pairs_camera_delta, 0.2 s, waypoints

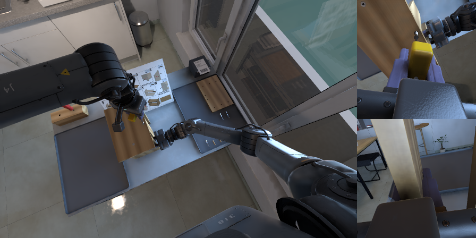R -174 141 770, -92 37 -13, -39 -87 31, 20. L -155 -19 566, 0 32 95, 96 26 -9, 26. Base. Camera 964, 0 -33 -94

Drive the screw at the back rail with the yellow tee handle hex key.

R: position x=+0 y=+0 z=+0 rotation rx=+0.0 ry=+0.0 rz=+0.0 grip=-20 | L: position x=-1 y=+3 z=+7 rotation rx=+0.0 ry=+5.3 rz=+15.3 grip=-26 | base forward=+0 left=+0 turn_left=+0.0
